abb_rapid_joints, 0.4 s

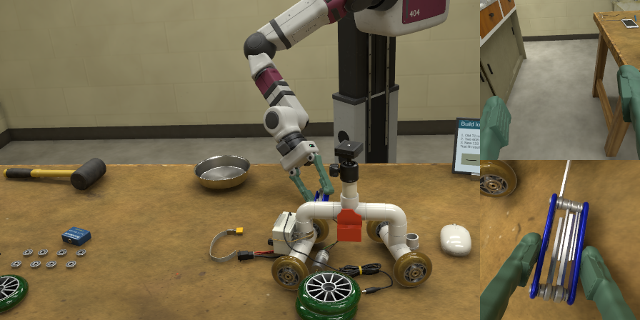R joints -43 53 100 29 -6 86, 268 -540 43, 76 -10 -64, -62 -40 -67, 36. L joints 1 62 51 -33 76 -92, 436 475 228, 71 -68 -22, -64 -74 21, 100. Torso joints 796. Camera 1127 -1280 669, -77 48 -42, 56 82 -9
T_ROB_R: MoveAbsJ [-42.8,53.1,100.1,29.1,-5.6,86.5], vmax, fine, tool0;
T_ROB_R: g_MoveTo 36.1;
T_ROB_L: MoveAbsJ [1.3,61.6,50.6,-32.5,76.1,-92.0], vmax, fine, tool0;
T_ROB_L: g_MoveTo 100.0;
Set_torso [795.7];

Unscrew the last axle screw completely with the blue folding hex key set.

T_ROB_R: MoveAbsJ [-42.7,54.7,102.8,22.6,-13.3,91.9], vmax, fine, tool0;
T_ROB_R: g_MoveTo 0.4;
T_ROB_L: MoveAbsJ [1.4,61.5,50.5,-32.6,76.2,-92.0], vmax, fine, tool0;
